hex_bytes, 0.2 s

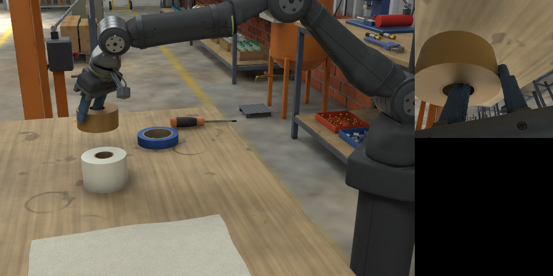R -294 396 1192, -38 90 22, -51 0 -86, 39. Camera 515, 0 36 93, 100 0 0

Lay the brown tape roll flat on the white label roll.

94199070E86E8028D0BA5
